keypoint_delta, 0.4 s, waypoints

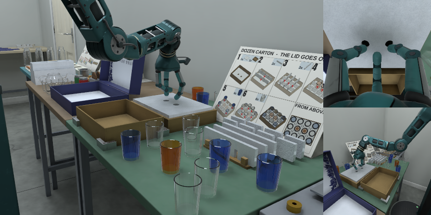R 21 271 1099, 0 100 0, 5 0 -100, 42, tips 0 -37 153, 32 19 153, 12 -7 128. Base. Camera 363, 0 28 96, 100 0 0

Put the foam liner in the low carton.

R500531499500499505499499496t500500500i500500500m500500500 B500500500
